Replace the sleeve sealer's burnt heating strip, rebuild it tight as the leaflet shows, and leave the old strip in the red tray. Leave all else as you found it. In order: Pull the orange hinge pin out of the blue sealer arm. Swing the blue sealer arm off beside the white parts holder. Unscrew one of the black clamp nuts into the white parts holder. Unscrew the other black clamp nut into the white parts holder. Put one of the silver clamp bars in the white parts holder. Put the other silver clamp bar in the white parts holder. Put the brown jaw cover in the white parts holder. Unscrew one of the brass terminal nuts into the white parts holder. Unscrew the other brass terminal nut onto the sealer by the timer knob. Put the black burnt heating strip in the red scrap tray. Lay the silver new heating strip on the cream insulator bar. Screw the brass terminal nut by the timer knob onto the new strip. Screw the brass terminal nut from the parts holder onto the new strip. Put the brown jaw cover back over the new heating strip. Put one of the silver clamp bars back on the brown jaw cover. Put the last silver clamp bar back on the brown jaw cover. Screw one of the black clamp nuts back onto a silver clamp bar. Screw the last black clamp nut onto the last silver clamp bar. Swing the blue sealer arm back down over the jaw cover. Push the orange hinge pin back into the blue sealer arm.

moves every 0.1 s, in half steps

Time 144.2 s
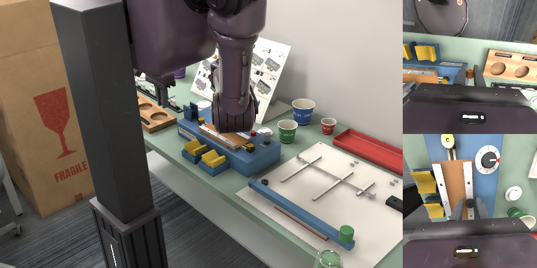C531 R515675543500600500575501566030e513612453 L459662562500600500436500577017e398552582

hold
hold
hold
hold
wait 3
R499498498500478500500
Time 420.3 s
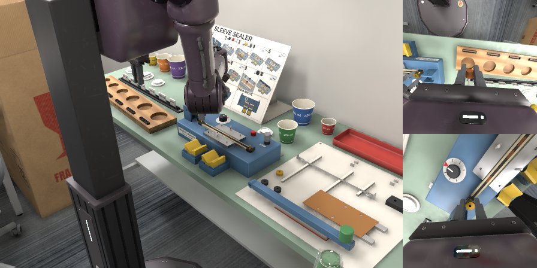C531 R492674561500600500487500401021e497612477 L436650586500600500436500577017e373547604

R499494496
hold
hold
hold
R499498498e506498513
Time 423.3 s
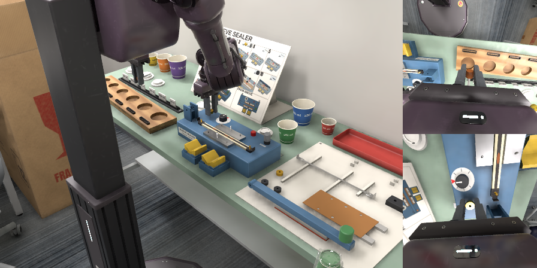C531 R500678574501600500423500436021e509604494 L437650586500600500436500577017e373547604

R501508496
R501504496
hold
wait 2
R499500498
R499502498
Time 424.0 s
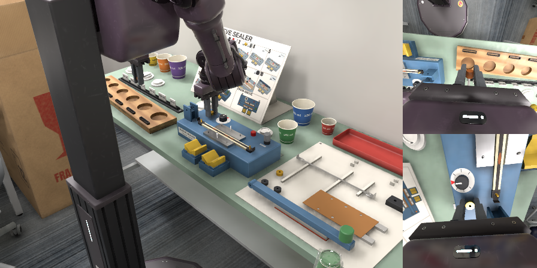C531 R500679574500600500423500436021e510604494 L437650586500600500436500577017e373547604

R499502498
R499502496
R499502496
R499504496
hold
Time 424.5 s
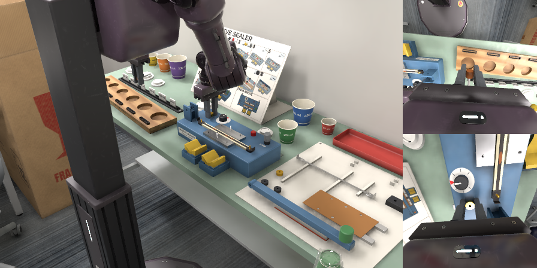C531 R500681574500600500423500436021e510604494 L437650586500600500436500577017e373547604

R499498498
R501496498
hold
R499496496
hold
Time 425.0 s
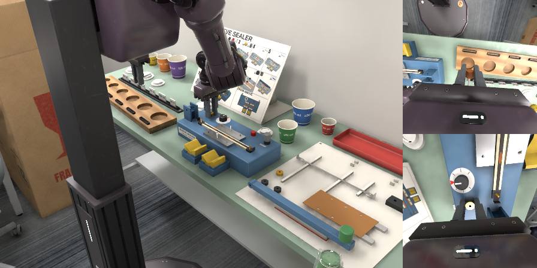C531 R500680574500600500423500436021e510604494 L437650586500600500436500577017e373547604

hold
R501498498500500500514
R501498498500500500508
hold
hold
hold
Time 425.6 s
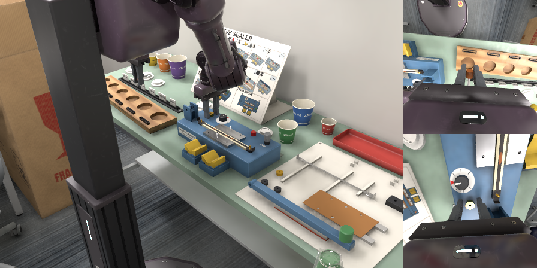C531 R500680574500600500423500436029e510604494 L437650586500600500436500577017e373547604

R499498496
hold
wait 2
R499494498
R499490498
R499486496
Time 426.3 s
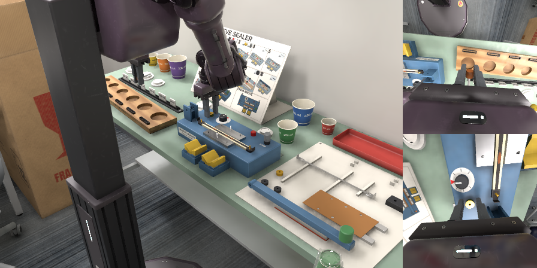C531 R500679574500600500423500436029e510604494 L437650586500600500436500577017e373547604

R499484496
R499480496
R499476496e497496509
R493476492e499494511
R488478489500500500503e500496508
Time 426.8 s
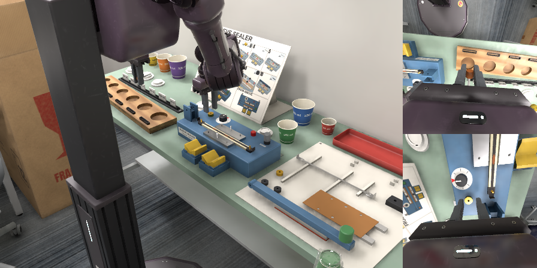C531 R499673573501600500423501436029e509604494 L437650586500600500436500577017e373547604

R482488482e499498504
R479494479500500500497
R477498478e496504495
R476498476500500500496e499500498
R478496475500500500506
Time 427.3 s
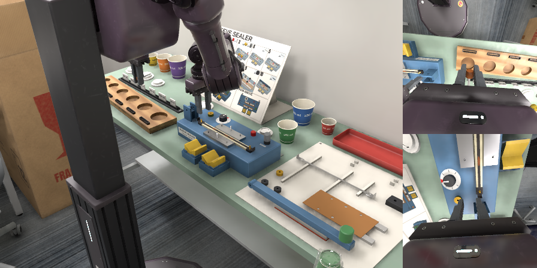C531 R493672568501600501423501436029e508605492 L437650586500600500436500577017e373547604

R478498475e494502495
R479500479498500501490
R483502486500500500492
R488504493
R491506497
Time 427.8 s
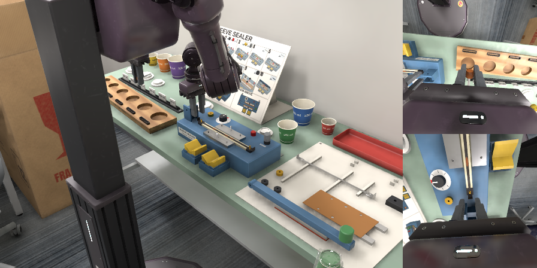C531 R488673564501600500423501436022e507607490 L437650586500600500436500577017e373547604

R495506497
R498502499
hold
hold
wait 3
R501500498e494500500
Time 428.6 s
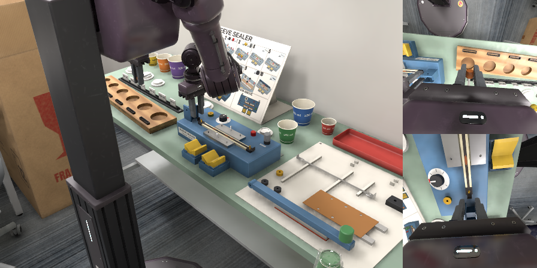C531 R488674565501600500423501436024e507607490 L437650586500600500436500577017e373547604

R501502498
R499504496e495502497
R499506498
R499510498500500500503
R499510498
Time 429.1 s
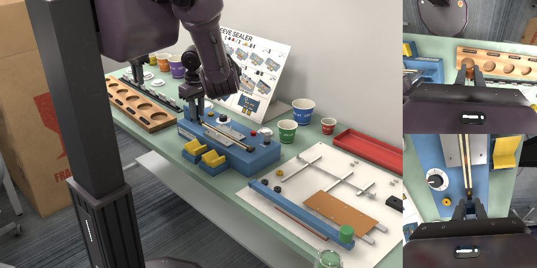C531 R487676565501600500423500436024e507607489 L436650586500600500436500577017e373547604

R499510498500500500497
R499508498
R499508498
R499508498
R501506498
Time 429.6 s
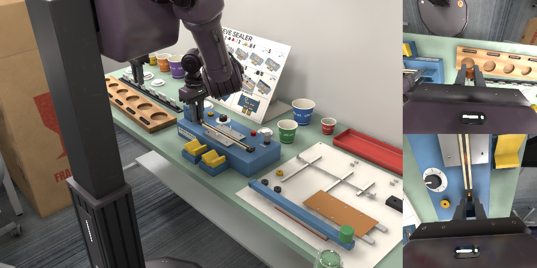C531 R487679565501600500423500436021e508607489 L437650586500600500436500577017e373547604

R501504498
hold
hold
hold
R499498496500500500479
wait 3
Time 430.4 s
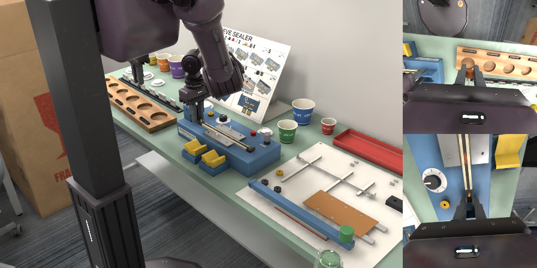C531 R487679565501600500423500436012e508607489 L437650586500600500436500577017e373547604

hold
hold
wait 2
Re489504493
R499500498e478512484
Re473514479
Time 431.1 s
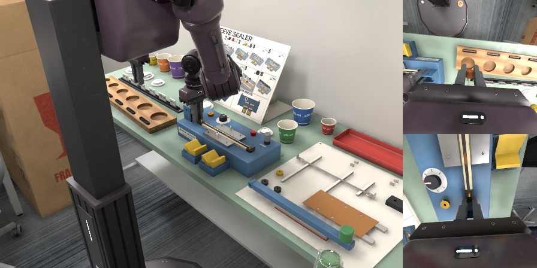C531 R488679565500600500423500436011e506608487 L437650586500600500436500577017e373547604

Re474512477
Re477510478
hold
R501498498
R501496498
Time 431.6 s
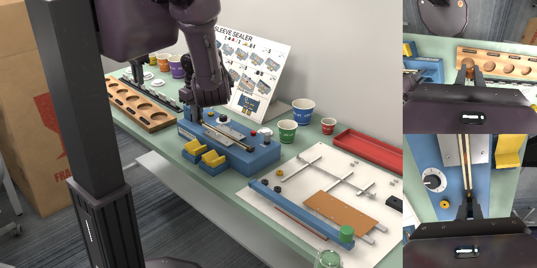C531 R487679565501600500423500436011e501610483 L436650586500600500436500577017e373547604

hold
R499494496
R499492496
R498492499
R499492498
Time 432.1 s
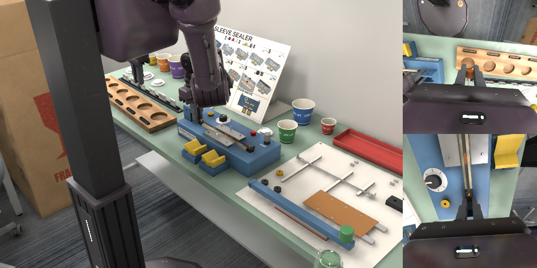C531 R487678565501600500423500436011e500611483 L437650586500600500436500577017e373547604

R501492498
R499490498
R499490498
R499490496
R499490496
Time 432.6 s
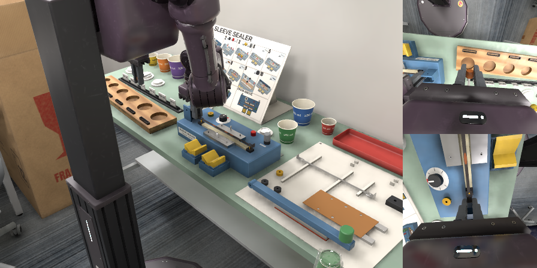C531 R487676565501600500423500436011e499611482 L437650586500600500436500577017e373547604

R501490496
R501490498
R501492498
R501494498
R499494498e493502496
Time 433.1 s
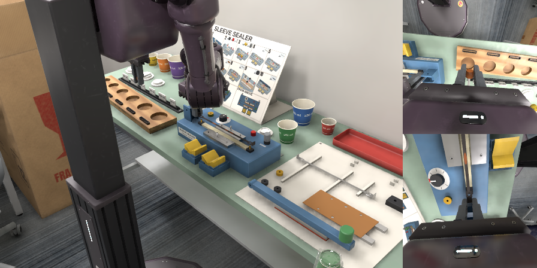C531 R488674565500600500423500436011e497611482 L437650586500600500436500577017e373547604

hold
R499496496
hold
hold
hold
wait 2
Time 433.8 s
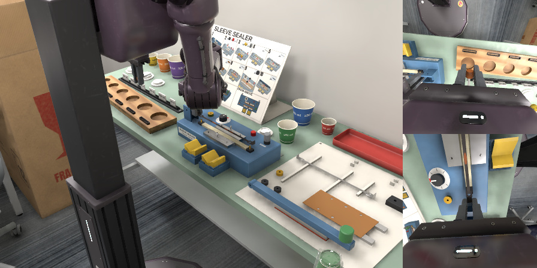C531 R487673565501600500423500436011e496611481 L437650586500600500436500577017e373547604

Re495502491
hold
Re493504485
hold
Re495502489
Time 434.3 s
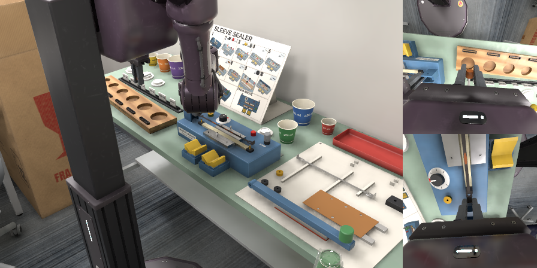C531 R487673565500600499423500436011e494612478 L437650586500600500436500577017e373547604

R503498495
R507498488
R513494481
R518492476
R520490469
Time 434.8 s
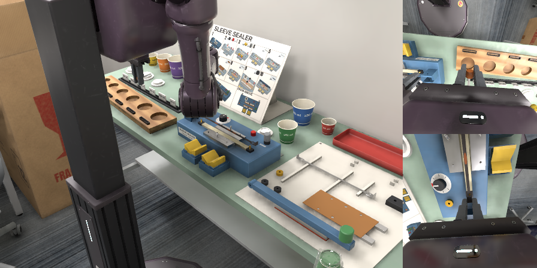C531 R490672562500600500423500436011e493613473 L437650586500600500436500577017e373547604

R526488463
R531488457
R542488452
R548488450
R549488449
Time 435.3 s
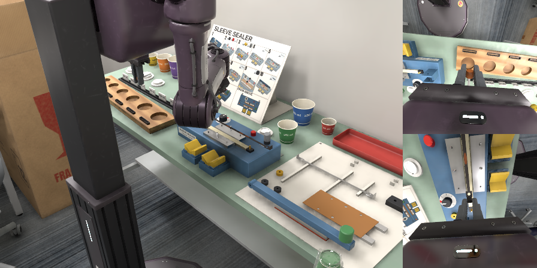C531 R499669552500600500423500436011e490614463 L437650586500600500436500577017e373547604

R548488450
R547486448
R547486448
R545486449
R548488452
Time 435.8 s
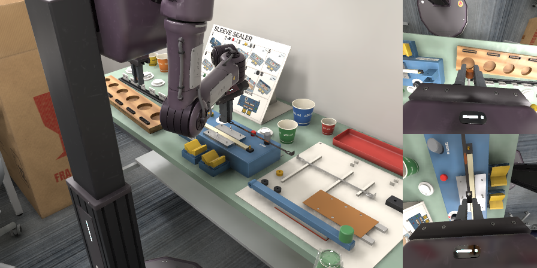C531 R513665537500600500423500436011e484614455 L437650586500600500436500577017e373547604

R551490455501500498500
R557494462
R563496468503500497500
R566498478505500494500e512502498
R569500487504500493500
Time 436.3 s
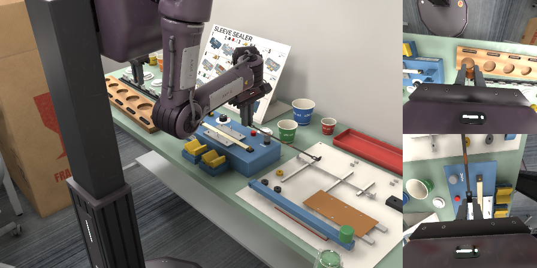C531 R529664528503600503423504436011e481613454 L437650586500600500436500577017e373547604

R572502491504500493500
R572502491505500494500
R570502491505500494500
R569502494506500492500
R571504493506500492500
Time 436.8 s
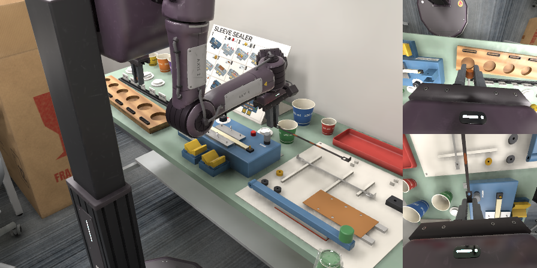C531 R549665527509599507424511436011e489614456 L437650586500600500436500577017e373547604

R571504493506500494500
R570504491506500494500
R570502491504500493500
R569502492504500493500
R567502494506502494500
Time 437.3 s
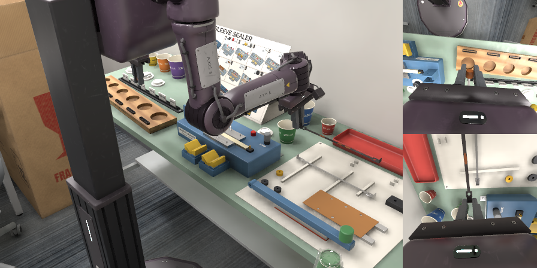C531 R567666525514598511425518436011e500614458 L437650586500600500436500577017e373547604

R569502494506500494500
R570502496506500492500
R569504500506500492500e544490501
R569510508506500492500
R566514518508500491500
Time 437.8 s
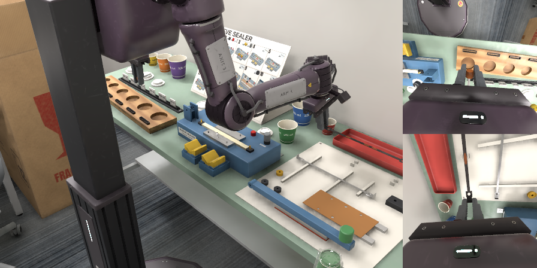C531 R588668526520596517426526438011e512612458 L437650586500600500436500577017e373547603

R561518528508500491500
R555522536508500491500
R553524538507500489500
R552524541507500489500
R552522541508500491500
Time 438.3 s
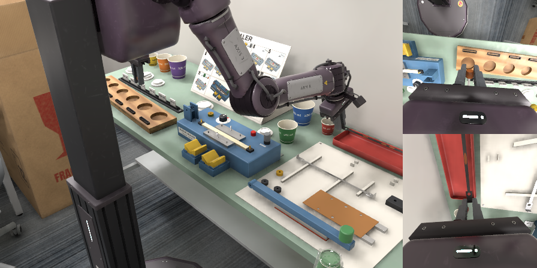C531 R604675536528593523429536440011e526606463 L437650586500600500436500577017e373547603

R547524538508500491500
R536526529506500492500
R522526518
R514526510501500498500
R506524505
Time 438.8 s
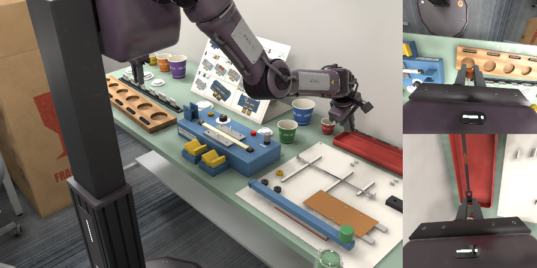C531 R614682543533591527431542442011e534601472 L437650586500600500436500577017e373547603

R501516502
R500506500
hold
R497500497
hold
hold
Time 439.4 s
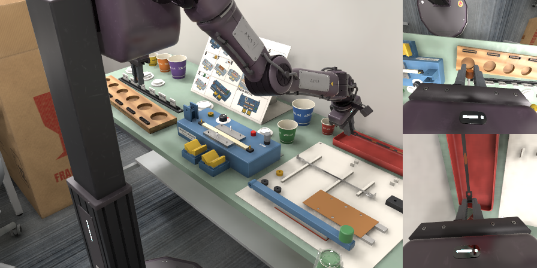C531 R614685544533591527431542442011e534600474 L437650586500600500436500577017e373547603

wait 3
R499500496
R499502496
hold
R499502498
R499506498
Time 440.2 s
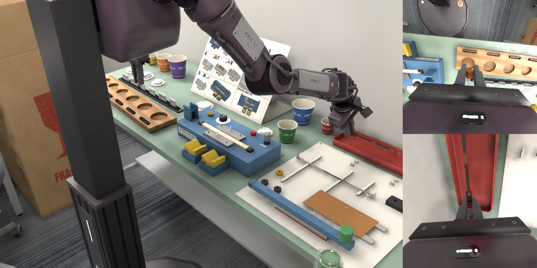C531 R614686543533591527431542442011e535600474 L437650586500600500436500577017e373547603

R498506499
R498506499
R499508498
R499508498
R497508497
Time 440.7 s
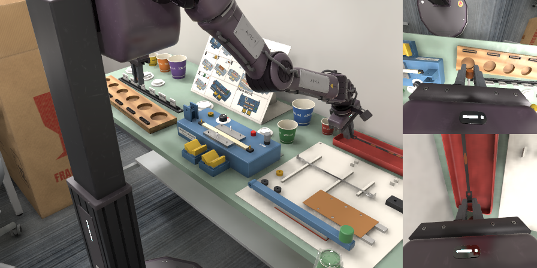C531 R614689544533591527431542442011e535599476 L437650586500600500436500577017e373547603

R497508497
R497508497
R499506498
R499504498
hold
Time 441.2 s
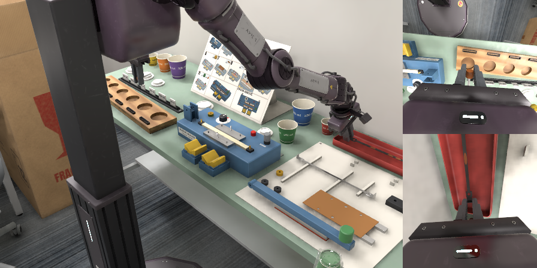C531 R614691544533591527431542442011e536598478 L437650586500600500436500577017e373547603

R497500497
R497500497
R497500497
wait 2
R498498499500500500514
R498498499502500499509
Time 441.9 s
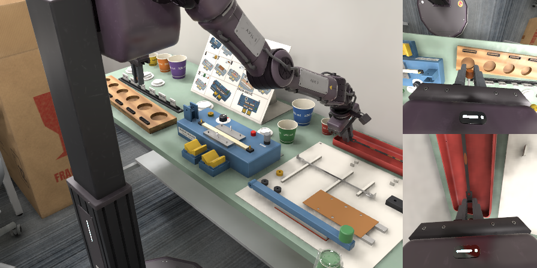C531 R614692544533591527431542442011e536598478 L437650586500600500436500577017e373547603

hold
R499498496500500500500
hold
hold
R499496496
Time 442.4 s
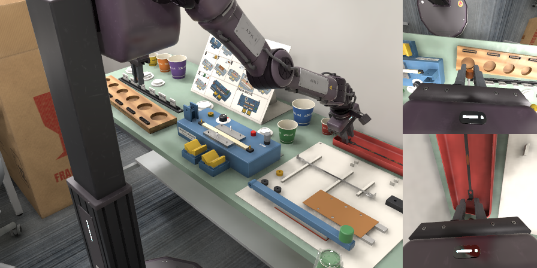C531 R614692544533590527431543442020e536598478 L437650586500600500436500577017e373547603

hold
hold
hold
R497494497
R494486495
R493480492
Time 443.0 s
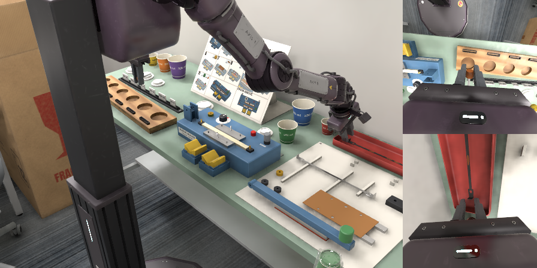C531 R614690543533590527431543442020e535599476 L437650586500600500436500577017e373547603

R491476492
R488470489
R487466483
R485470471497500505500e482514474
R481476460494500508500
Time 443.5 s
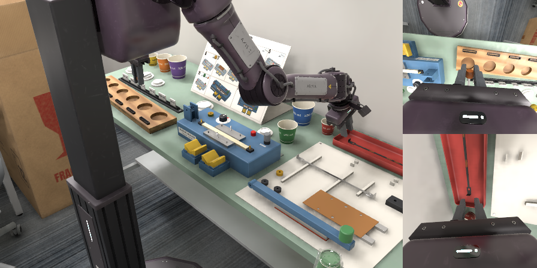C531 R610682538531592526430540441020e531604467 L437650586500600500436500577017e373547603

R484486453492500509500
R488494445492500509500
R487498443493500511500
R485498444491500511500
R484496446491500511500
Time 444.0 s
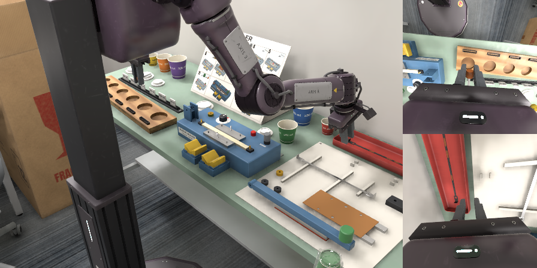C531 R606681524523596518427529439020e528606461 L437650586500600500436500577017e373547603

R483498445491500511500
R483498445491500511500
R483500445491500511500
R486498448493500511500
R486498448493500511503
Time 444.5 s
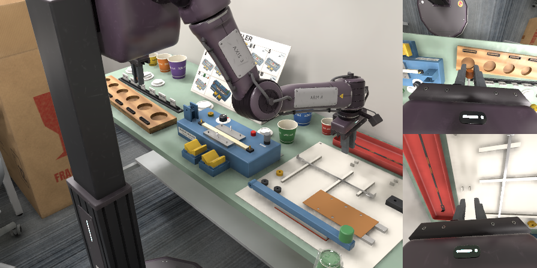C531 R602680509513599510424516437020e526606457 L437650586500600500436500577017e373547603

R484500446492500509500
R484502446492500509500
R482504447492500509500
R482506447494500508496
R484506448494500508500e493504496
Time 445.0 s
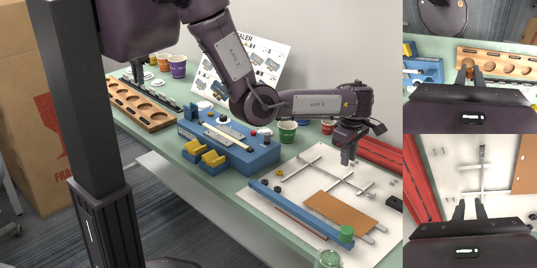C531 R598682495505600504423506436023e524607453 L437650586500600500436500577017e373547603

R485508450494500508500
R486514460494500506500
R491516471495500504500
R495520485499500502500
R498520492
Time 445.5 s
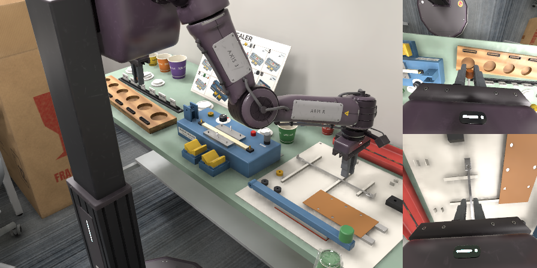C531 R596686487500600500423500436016e523607451 L437650586500600500436500577017e373547603

R499514498
R499508498
R499504498
R498500499
hold
hold
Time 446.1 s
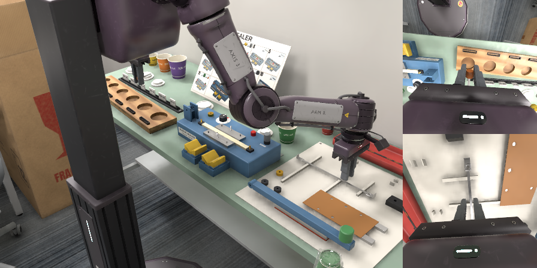C531 R596688487501600500423501436016e524607451 L437650586500600500436500577017e373547603

hold
hold
hold
R498500501
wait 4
R499500498
R499502496
R499502496
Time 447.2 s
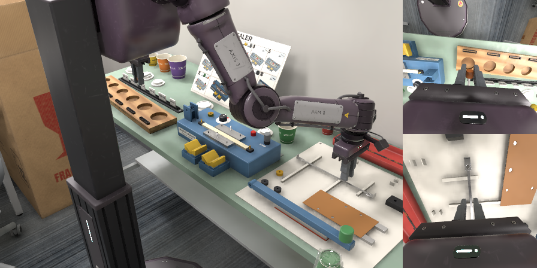C531 R596689487501600500423501436016e524607451 L437650586500600500436500577017e373547603

R497504497
R497506497
R497506497
R499508496
R499510496
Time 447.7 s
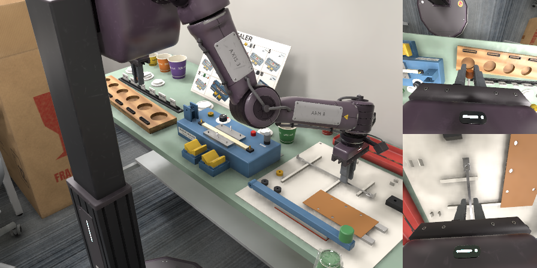C531 R596691487500600500423500436016e524607450 L437650586500600500436500577017e373547603

R499508498
R498508501
R498506499
R499504498
R499502498
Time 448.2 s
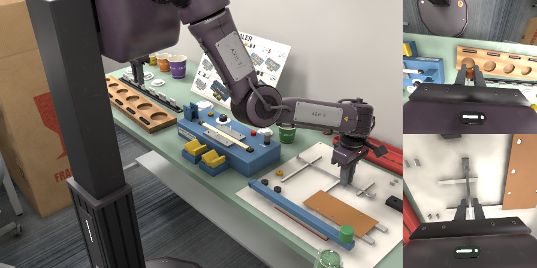C531 R596693487500600500423500436016e525607450 L437650586500600500436500577017e373547603

R500502500500502500500
hold
R498500499
R498500499
hold
hold
